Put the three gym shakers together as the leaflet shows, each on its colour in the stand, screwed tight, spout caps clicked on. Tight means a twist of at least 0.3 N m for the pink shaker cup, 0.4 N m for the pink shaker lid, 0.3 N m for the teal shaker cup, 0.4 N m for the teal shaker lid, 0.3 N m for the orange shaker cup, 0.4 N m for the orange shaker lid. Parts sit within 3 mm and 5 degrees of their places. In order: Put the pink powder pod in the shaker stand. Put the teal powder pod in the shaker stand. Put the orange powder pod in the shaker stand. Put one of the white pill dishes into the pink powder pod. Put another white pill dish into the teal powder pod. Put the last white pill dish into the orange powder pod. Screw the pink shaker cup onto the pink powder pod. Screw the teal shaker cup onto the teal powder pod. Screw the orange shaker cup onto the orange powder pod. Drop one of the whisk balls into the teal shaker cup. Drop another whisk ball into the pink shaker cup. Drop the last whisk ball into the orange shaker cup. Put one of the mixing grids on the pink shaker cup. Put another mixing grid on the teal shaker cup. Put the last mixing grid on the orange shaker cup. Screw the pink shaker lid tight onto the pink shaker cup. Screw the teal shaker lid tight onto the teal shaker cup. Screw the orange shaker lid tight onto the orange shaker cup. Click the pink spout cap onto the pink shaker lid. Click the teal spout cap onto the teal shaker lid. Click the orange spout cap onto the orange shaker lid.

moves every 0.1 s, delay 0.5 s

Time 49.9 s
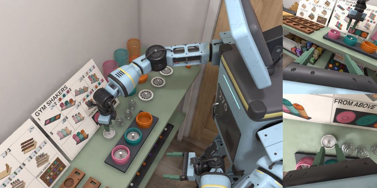C548 R461764434501600500516500599032e520692481 L529765384407531519520500598096e564723302

R500509498
R500514499
R499517500
R499517500
R500511500
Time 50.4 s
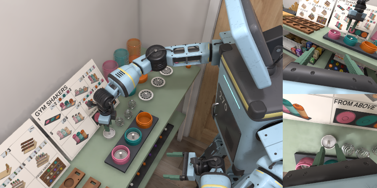C548 R461765434500600500516500599032e520692481 L529765384407531520520500598096e564722302

hold
R500500500
hold
R500500500499500500467
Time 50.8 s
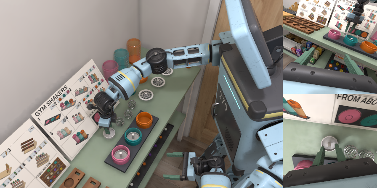C548 R461770434500600500516500599032e520695479 L529765384407531519520500598096e564722302

hold
R500500500
hold
R500498500
R501488500
